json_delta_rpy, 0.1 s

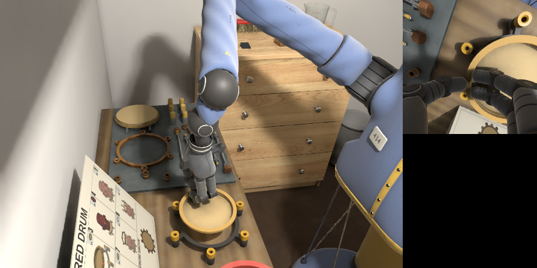R 662 -105 80, 4 -10 -99, -33 94 -11, 5, tips 0 -16 159, 15 12 162, -15 12 161. Base. Camera 809 571 782, -19 -79 -58, -98 21 3

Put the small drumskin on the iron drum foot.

{"arm": {"position": {"x": 0.1, "y": 0.7, "z": -2.0}, "grip": 0.00}}
